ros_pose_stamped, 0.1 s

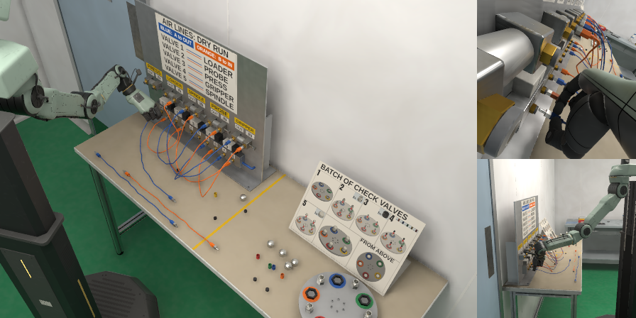R 711 -101 65, 18 -17 -97, -50 -86 5, 0, tips 23 42 129, 27 67 131, 8 55 76, -14 52 68. Base. Camera -844 -903 1464, 69 18 -70, 25 -97 0
pose: {position: {x: 0.7106, y: -0.1006, z: 0.0648}, orientation: {x: 0.959, y: -0.257, z: 0.110, w: 0.057}}
gripper: {position: 0.0000}
thumb: {thumb_x: 0.0232, thumb_y: 0.0424, thumb_z: 0.1294}
index: {index_x: 0.0266, index_y: 0.0671, index_z: 0.1313}
middle: {middle_x: 0.0078, middle_y: 0.0547, middle_z: 0.0755}
ring: {ring_x: -0.0142, ring_y: 0.0518, ring_z: 0.0676}
base: {forward: 0.0000, left: 0.0000, turn_left: 0.000}

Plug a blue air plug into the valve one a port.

pose: {position: {x: 0.7065, y: -0.0987, z: 0.0643}, orientation: {x: 0.959, y: -0.257, z: 0.109, w: 0.057}}
thumb: {thumb_x: 0.0261, thumb_y: 0.0584, thumb_z: 0.1209}
index: {index_x: 0.0275, index_y: 0.0521, index_z: 0.1213}
middle: {middle_x: 0.0078, middle_y: 0.0547, middle_z: 0.0748}
ring: {ring_x: -0.0142, ring_y: 0.0519, ring_z: 0.0671}
